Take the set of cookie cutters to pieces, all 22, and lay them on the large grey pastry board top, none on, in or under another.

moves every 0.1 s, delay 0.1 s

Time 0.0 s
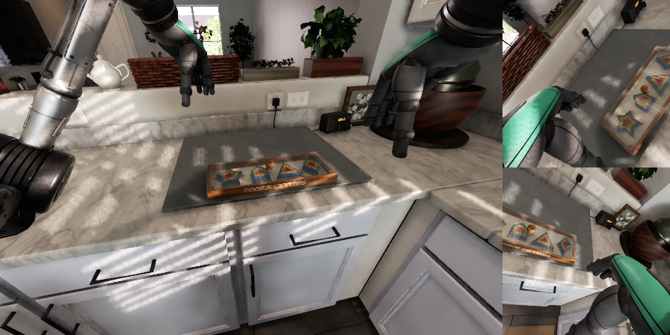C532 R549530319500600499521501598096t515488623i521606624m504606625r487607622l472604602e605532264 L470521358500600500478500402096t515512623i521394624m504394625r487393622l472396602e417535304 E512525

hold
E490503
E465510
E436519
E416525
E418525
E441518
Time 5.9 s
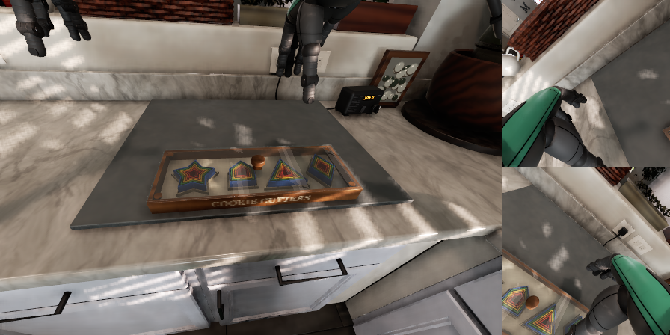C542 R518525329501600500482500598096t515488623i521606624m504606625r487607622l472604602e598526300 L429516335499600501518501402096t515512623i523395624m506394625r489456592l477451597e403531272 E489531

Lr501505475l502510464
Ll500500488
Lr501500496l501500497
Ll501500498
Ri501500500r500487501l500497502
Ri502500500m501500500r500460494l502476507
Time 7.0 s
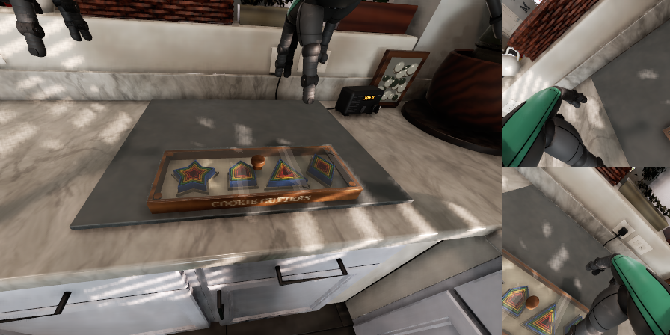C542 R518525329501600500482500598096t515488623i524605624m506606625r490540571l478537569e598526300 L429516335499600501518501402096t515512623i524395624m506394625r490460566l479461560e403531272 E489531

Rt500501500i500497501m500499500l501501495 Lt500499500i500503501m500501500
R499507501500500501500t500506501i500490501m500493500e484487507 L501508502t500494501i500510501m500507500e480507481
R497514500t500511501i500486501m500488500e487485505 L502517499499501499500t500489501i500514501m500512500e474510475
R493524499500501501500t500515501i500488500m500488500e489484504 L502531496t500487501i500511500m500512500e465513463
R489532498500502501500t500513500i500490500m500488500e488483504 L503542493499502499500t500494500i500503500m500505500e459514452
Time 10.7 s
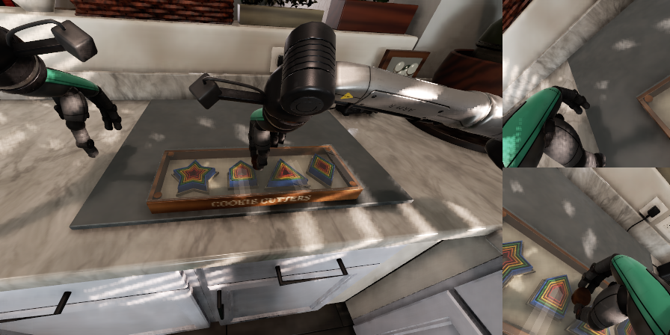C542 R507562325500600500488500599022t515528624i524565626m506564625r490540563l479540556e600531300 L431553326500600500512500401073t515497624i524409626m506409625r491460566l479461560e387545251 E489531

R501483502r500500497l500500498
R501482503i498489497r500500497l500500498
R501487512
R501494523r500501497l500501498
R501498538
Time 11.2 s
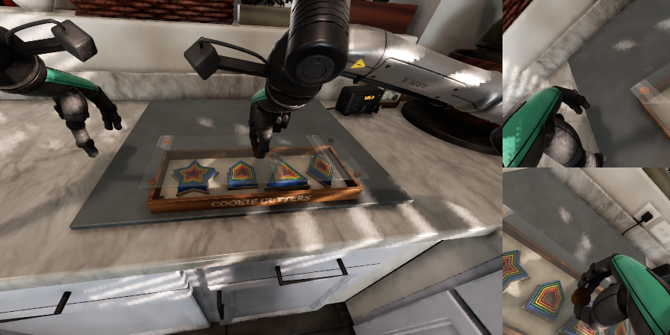C542 R507554327500600500488500599022t515528624i524564626m506564625r490540559l479540553e598529300 L431553326500600501512501401073t515497624i524409626m506409625r491460566l479461560e387545252 E489531

R501499550
R502499556r500501499l500501499
R502500557 L502502503
R501500556 L508503501
R501500556r499501499 L517505500
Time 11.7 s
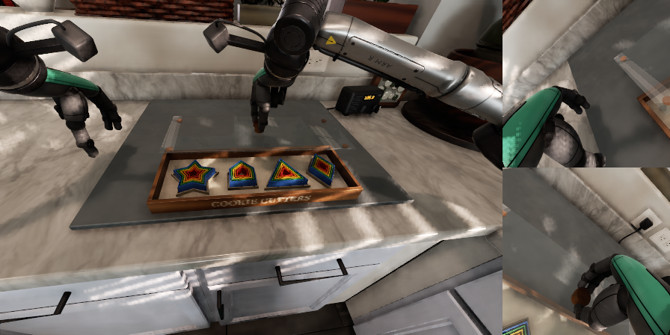C542 R507554352500600499488501599022t515528624i524564626m506564625r490542557l478542551e593529303 L432554326500600501512501401073t515497624i524409626m506409625r491460566l479461560e387546252 E489531

R501500557 L530508499
R501500557 L540511498
R501501557 L545512497e499502499
R501501556 L545512497e501501501
R500500557 L545511497
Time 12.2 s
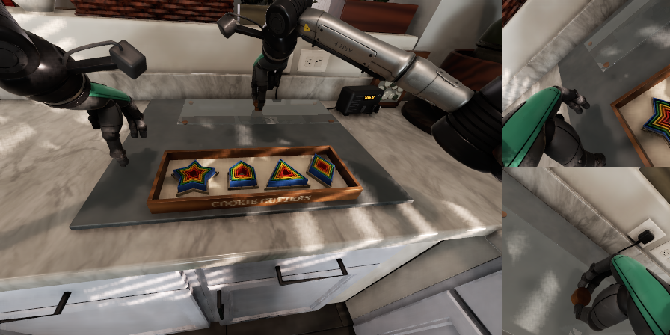C542 R508554380500600499488501599022t515528624i524564626m506564625r490542556l478542551e579529308 L449557324500600501512501401073t515497624i524409626m506409625r491460566l479461560e394547262 E489531

R499498556 L545510497
R500500552506500501500 L542508497
R500502547510500501500 L538504498e500495502
R500513538509500501500 L530505499500501500500e493490496
R499524528506500501500 L521509499e488494490
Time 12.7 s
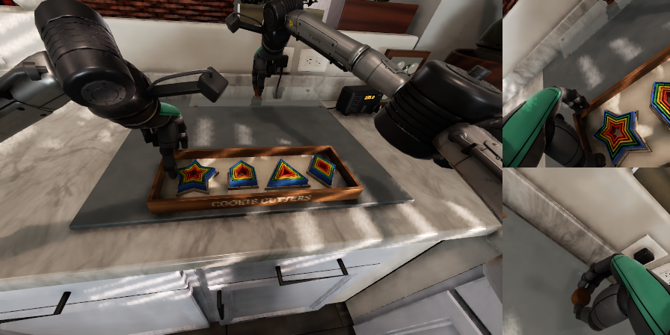C542 R508555405499600506488494599022t515528624i524564626m506564625r490542556l478542551e559528311 L470561321500600501512501401073t515497624i524409626m506409625r491460566l479461560e404545273 E489531

R499520517 L511508501
R498508510
L501501502
hold
R500500504
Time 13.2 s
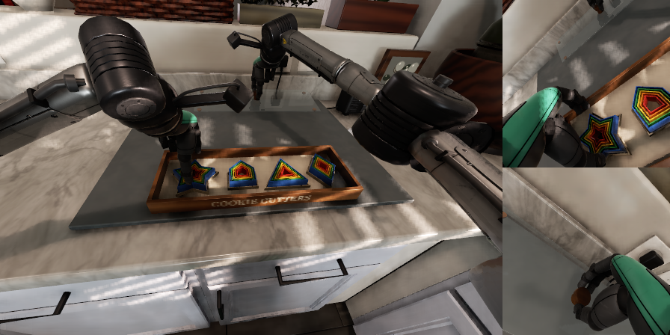C542 R508561410498600510488490599022t515528624i524564626m506564625r490542556l478542551e556530311 L473563321500600501512501401073t515497624i524409626m506409625r491460566l479461560e405545274 E489531

hold
R500507505 L502505502
R499519504 L502513502
R499524504 L502518502499500499500
R499520504 L501517502
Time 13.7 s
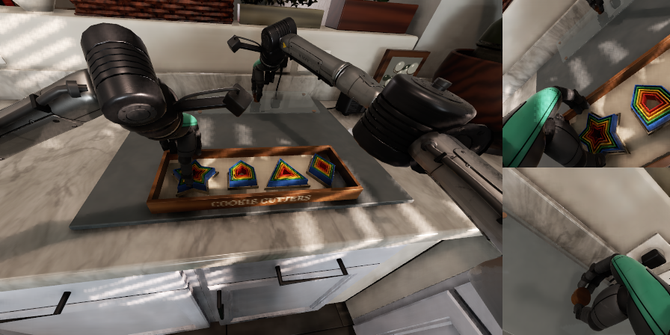C542 R508566410499600510488490599022t515528624i524564626m506564625r490542556l478542551e558533311 L473566320500600500512500401073t515497624i524409626m506409625r491460566l479461560e405548273 E489531

R499511504 L501512502t500494500i500505500m501506500
R500507504 L501507502t500488500i500510500m501511500
R500504504t500509498i499494499m500495499 Lt500488500i500511500m500512500
Rt500499500i500499500m500499500 Lt500498500i500499500m500502500
Rt500498500i500500499m500500499 L502501502t500491500i499502500m500504499r500500498l500500498
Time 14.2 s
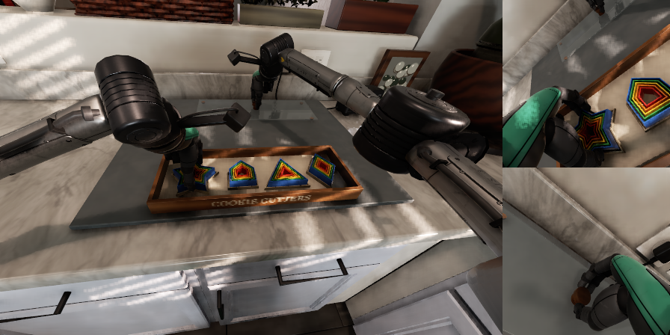C542 R508570410499600510488490599022t515528624i524565626m506565626r490542556l478542551e558535311 L473570321500600500512500401062t515491624i525415626m506415626r491460566l479461560e404549272 E489531

R500500504t500498500i500501499m500501499 L502499502t501483499i498506500m501507498r500500497
Rt500498500i500502499m500502499 L502495502t501481498i499508500m501509498l501500497
R500499504t500497500i500503500m500502500 L501490503t501480498i499512499m501512498r500500497
R500494504t500495500i499506500m500506500r500500503l501498502 L501485503i499512499m500512498r499500497l501500497
R499486505t500496500r500499504l500499502 L501483503t500481497
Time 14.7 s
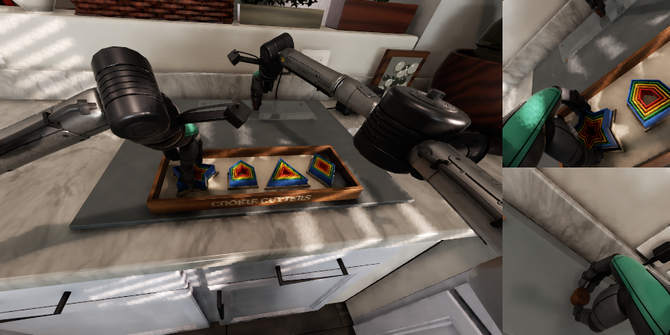C542 R508569410499599510488490599029t515524624i525568625m506567625r490542556l478542551e559534311 L473566320500600500512500401057t516488625i525415626m506416625r491460562l479461556e405547273 E489531

R500482499498500500500t500496500i499505500m500506500r501497504l501498506 L499484507t501480497r500500497l500500498
R502484489495500499500t500492500i500508500m500509500r500499505l500500504 L494488514l500500498
R505489476493500499500t500487500i500513500m500513500l500499502 L487493525r500499497l500500498
R508495462492500499500t500483500i500516500m500516500r500500504l500500502 L480496536
R510499452i500512500m500512500r500500502 L475498543r500499498l500499498e477497480
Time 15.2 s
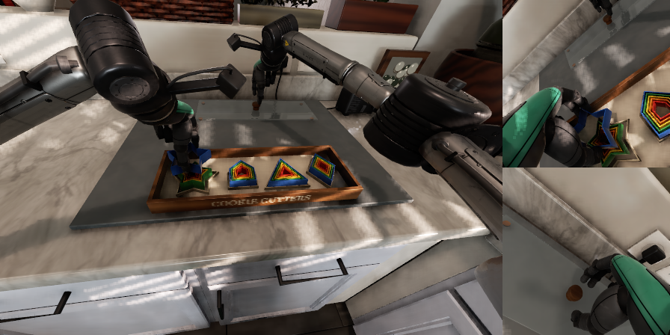C542 R509561402500600504488496599055t515512624i524582626m506582625r490541563l478540556e568531311 L469560327500600500512500401056t515488624i525416625m505417625r490460558l479461553e405545274 E489531

R510501447497499500500t500492500m500507500r500500502 L474499545e479497481
R510503446r500500502l500500502 L473501545e482499483
R510502446 L473501545r499499499l500499499e484499485
R510504446 L473502546
R510504447l501499500 L473502546
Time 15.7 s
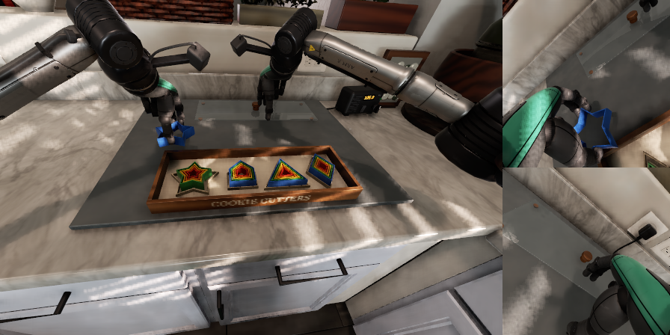C542 R513560377500600502488498599075t515502624i524591626m507591625r490540566l478540559e589532306 L457559346501600499511499401056t515488624i525416625m505417625r490459557l478459551e404543274 E489531

R510503447 L473502547i497511499m501509499r500498499l500499500
R510503447 L473501546
R510503447 L473501546
R510503447 L473501547
R509503449 L474502546
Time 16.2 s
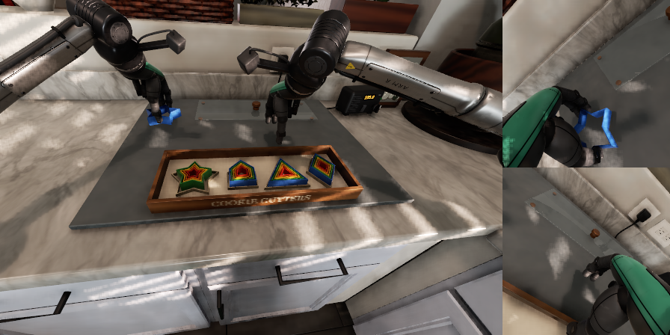C542 R518561349500600502488498599075t515502624i524591626m507591625r490540566l479539559e604533296 L443559368501600499511499401057t515488624i525416625m505417625r490457556l478458551e411541279 E489531

R509503453 L477502543
R508506462 L481508537
R506510473498500500500 L486519529
R504511484 L492522520
L497514513
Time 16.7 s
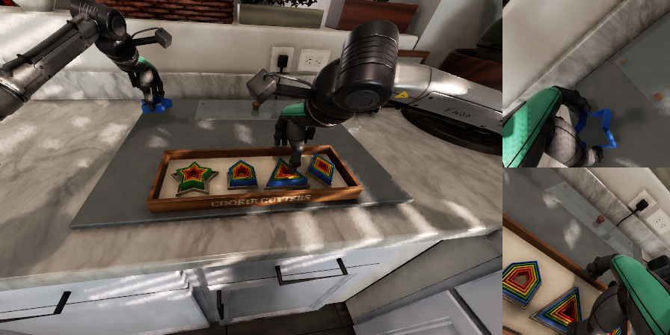C542 R522562326500600501488499599075t515502624i524591626m507591625r490540566l479539559e613534289 L432563386501600499511499401057t515488624i525416625m505417625r490457556l478458551e424537286 E489531

L500505508
hold
hold
hold
R500511502 L501510505t500481497
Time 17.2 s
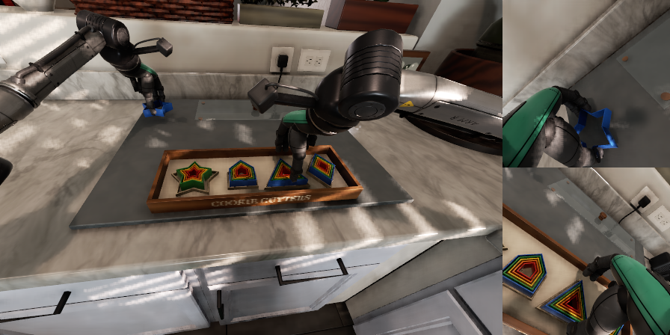C542 R522563325500600500488500599075t515502624i524591626m507591625r490540566l479539559e613534289 L431565387501600500512500401057t515488624i525416625m505417625r490457556l478458551e424537286 E489531

R500519502e485497515 L501518505500500500500t500483498i498510499m502508499e472511487
R500522502499499500500e484498515 L500520504t500484498
R501517502t500505500i500498500m500497500 L500515504i498509499
R501511502t500510500i500492500m500492500 L500510505t501485498m502507499
R501506502t500513500i500488500m500488500 L501506505t501489499i498506500m501505499
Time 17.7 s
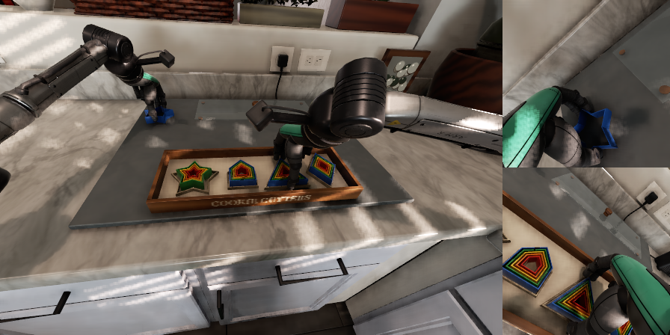C542 R522570324500600500487500599071t515504624i524590625m506590625r490540566l479539559e614535288 L431571387501600500512500401057t515488624i525416625m505417625r490457556l478458551e422540285 E489531

Rt500506500i500490500m500489500 Lt500496500i499502500m500502500
Rt500502500i499499500m500499500 L501503505t500500501i500499500m500499500
R500501501t501508500i498498500m501498499r500500498l500501499 Lt500501500i500499500m500499500
R500498501t501514500i498496500m501496499r500500497l501500497 L501502505t500501500i500498500m500498500
R501493502t501515499i499493500m501493499 L501501505t500502499i500497500m500497500
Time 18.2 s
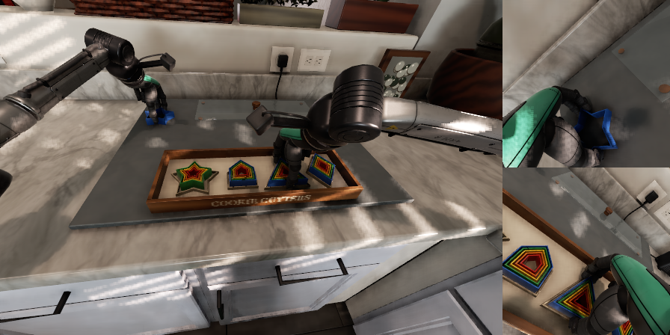C542 R522570325500600500487500599062t515509624i524586626m505587626r490540566l479539559e614535288 L431572387501600501512500401060t515490625i525415625m505416625r490457556l478458551e422541285 E489531

R501488502t501514499i499491500m500492499r500500497l501500497 L500498505t500506500i499494500m501494500r500501501l500501501
R501485502r500500497 L500490505t500506500i499493500m501493500r500501502l500500503
R501484502i498490499m501492499l500500498 L502481503i499497500m501496500r500502506l500501504
R504487507t500514498i498491499r500500497l500500498 L507475495i499501500m501499500r500501504l501502506
R508491514 L513476485r500502506
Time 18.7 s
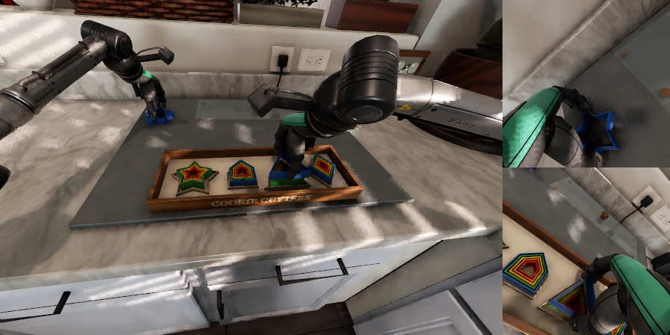C542 R522562325500600500487500599059t515511624i524584626m505585625r490540561l479539555e613533288 L432566386501600500512500401073t515497624i524408625m506409625r490458560l478459554e422538285 E489531

R512495523r500501497l500501498 L521484471m500501500r500501505l500501502
R515498529 L528493460t500498500i500503500m500503500l501501503
R517501532 L532500454t501495500i500505500m500505500e453512468
R518501533t501515499m501494499r500501498l500501499 L533502453i500505500m500505500r500500501l501500502e459509469
R518501533 L533503452498500500500t500499500i500501500m500501500e464508471
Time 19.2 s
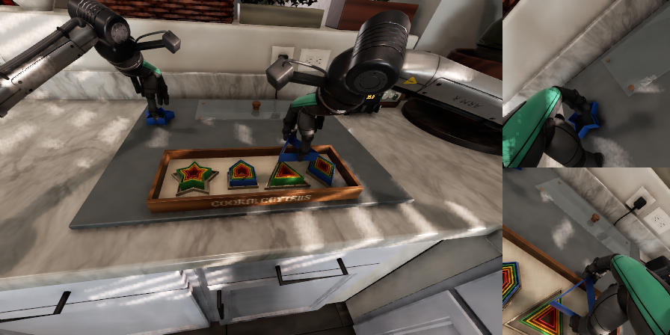C542 R528560335500600499487501599059t515511624i524584625m506585625r490541558l479540553e615533287 L442559370500600502512502401069t515495624i524412625m506412625r490460565l479461559e411541279 E489531

R518502533500501500500 L533503452t500495500i500503500m500503500l500500499e469507474
R518503533r499501499l500501499 L533503453t500498500i500501500m500501500l500500499e473506476
R517502533 L533502454t500496500i500503500m500503500e476504477
R517502532 L533502453t500501500i500499500m500501500l500500501e479503480
R517502531 L533503453t500501500i500499500m500499500l500500501e481503482
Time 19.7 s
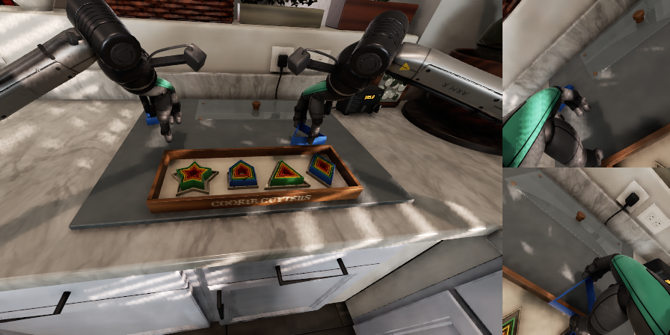C542 R537560353500600499488501599059t515511624i524584625m505585625r490542556l478542551e615534287 L459560342500600501512501401059t515490624i524416625m506416625r490460566l479461559e404544273 E489531

R516502530 L531503456i500499500m500499500e484503485
R515503528 L528503462e486501486
R511514522 L522507471
R508522515 L516511481
R504519509 L509509491
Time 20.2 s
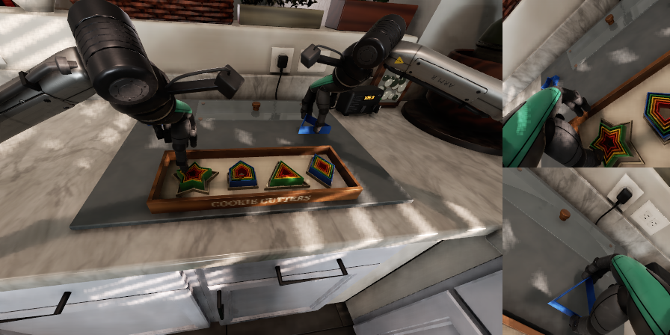C542 R544563366500600499488501599059t515511624i524584625m505585625r490542556l478542551e613536289 L472561322500600501512501401061t515491624i524415625m506415625r490460566l478461560e405545274 E489531

R502509505
hold
hold
hold
hold
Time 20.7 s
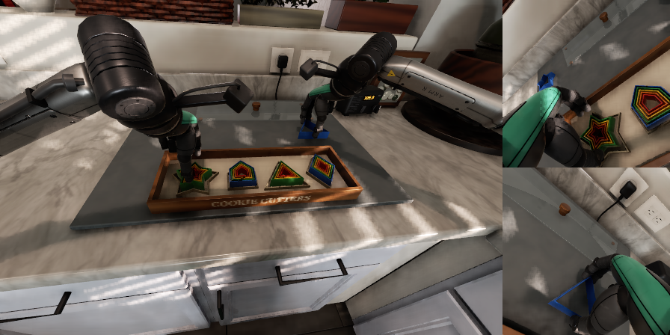C542 R545566367500600500488500599059t515511624i524584625m505585625r490542556l478542551e614536288 L473563320500600500512500401061t515491624i524415625m506415625r490460566l478461560e405546274 E489531

R500502502
L502502503
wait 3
R499511502 L501509503
R499519502 L501517504
R500520502 L501520503
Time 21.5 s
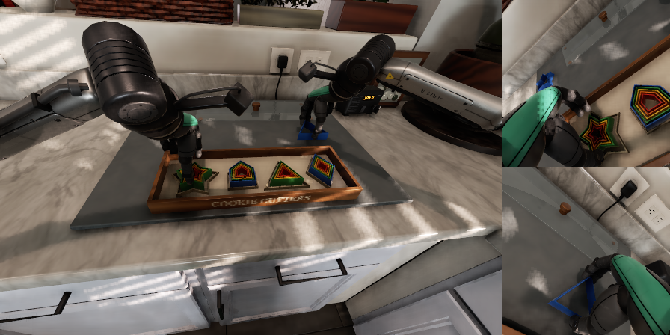C542 R545569367500600500488500599059t515511624i524584625m505585625r490542556l478542551e614537288 L473566320500600500512500401061t515491624i524415625m506415625r490460566l478461560e405547274 E489531

R500514502 L501516503t500497500i500503500m500503500
R501510502 L501510503t500492500i500509500m500508500
R501507502t501511499i498494500m501495500r500501500 L501505503t500488500i500512500m500512500
Rt500504500i499498500m500498500 Lt500498500i500501500m500501500
Rt500499500i500501500m500501500r500499500 Lt500494500i499499500m500499500r500500499l500500498
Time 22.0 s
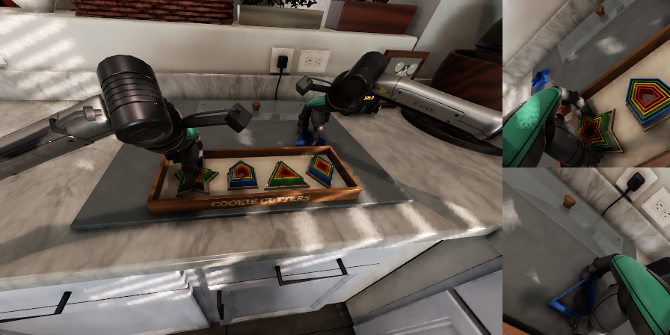C542 R545573367500600500488500599059t515511624i524584625m505585625r490542556l478542551e614538288 L473569321500600500512500401050t515488625i524423625m506422625r490460566l478461560e404549273 E489531

R500502503t500499500i500501500m500501500r500499500 L501502503t500493499r500500497l501500497
Rt500498500i500502500m500502500 L501499503t500491499i499503500m500503500
R500500502t500498500i500502500m500503500 L501493504r500500497l501500497
R500498502t500493500i500506500m501506500r500500501l500499501 L501487503t501493499i500507499m500506499r500500497
R500490502t500494500i499506500m501506500r500498503 L501483503t501491499i500507499m500507499l500499498
